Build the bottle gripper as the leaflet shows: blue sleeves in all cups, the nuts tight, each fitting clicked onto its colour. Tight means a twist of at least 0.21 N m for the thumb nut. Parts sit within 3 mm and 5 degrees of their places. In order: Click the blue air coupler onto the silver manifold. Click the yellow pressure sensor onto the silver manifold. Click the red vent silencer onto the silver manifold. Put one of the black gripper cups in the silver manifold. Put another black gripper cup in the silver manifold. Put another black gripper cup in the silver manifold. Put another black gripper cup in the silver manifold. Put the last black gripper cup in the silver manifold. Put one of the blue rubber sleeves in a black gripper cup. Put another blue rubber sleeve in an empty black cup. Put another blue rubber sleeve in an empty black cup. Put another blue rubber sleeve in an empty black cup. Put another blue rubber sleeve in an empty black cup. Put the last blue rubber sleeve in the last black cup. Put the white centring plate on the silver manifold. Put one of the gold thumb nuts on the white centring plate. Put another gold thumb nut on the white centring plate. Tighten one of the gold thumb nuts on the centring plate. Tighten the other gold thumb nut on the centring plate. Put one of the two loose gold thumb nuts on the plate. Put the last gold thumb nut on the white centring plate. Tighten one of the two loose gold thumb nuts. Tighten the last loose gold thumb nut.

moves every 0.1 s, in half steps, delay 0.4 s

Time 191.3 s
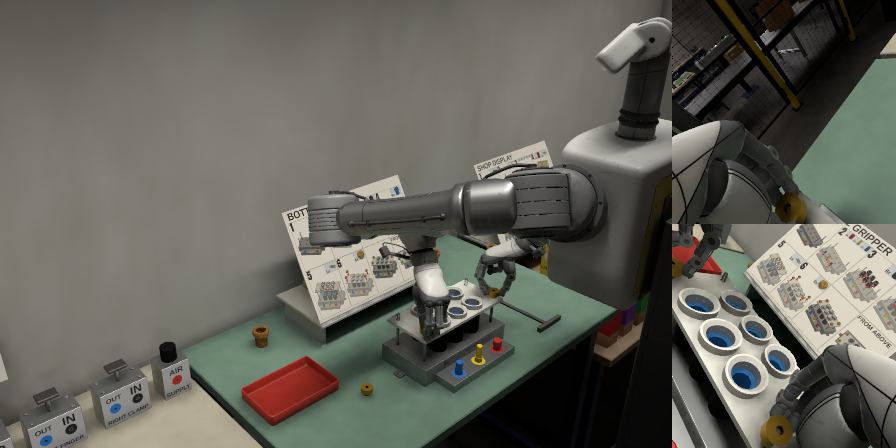C525 R601720612500600499408500540021t515531634i526570636m506567635r489546560e709678625 L551719570500600500470500595022t515469634i526431636m507431635r489454560e498634534

Rt499518494 Lt501482495
Rt499519494 Lt501481495
Rt499519494 Lt501481495
Rt499518494 Lt501481495
R499496492t499513497i499493498m500497499 Lt501487496i499507498m500505498
R499498492500496500500t500504499i500498499m500499499 L499496494500498500500t500496499i500502499m500501499
R499498492500494500500t500499500i500501500m500501500 L499496496500496500500t500501500i500499500m500499500
R499498492500492500500 L499498496500492500500
R499498492500488500500t500499500i500501500m500501500 L499498496500486500500i500499500m500499500
R499498494500480500500t500499500m500501500 L497498496500476500500t500500499i500499500m500499500
R499498494500470500500t499497500i500503500m500503500 L497498496500460500500t500502500i500496500m500497500
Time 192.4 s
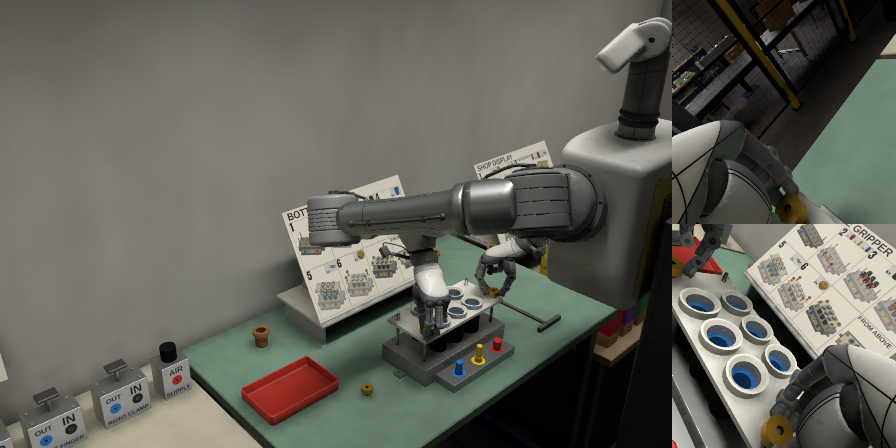C525 R601720612500600499408500539022t515530634i526570635m506567635r489546560e709678626 L551719570500600500469500595023t515471634i526431635m507431635r489454560e498634534

R499498494500448500500t499496500i500504500m500504500 L499498496502434500500t499504500i500496500m500496500e478500449
R499498496500430502500t500497500i500503500m500504500 L499500496502412500500
R500496500500422502500t500499500m500502500r500500501 L498500498502402498500t500501500i500498500r500501501
R500496500498420500500m501502500r500498505 L497498496502400498500t500499500m500499500r500502505
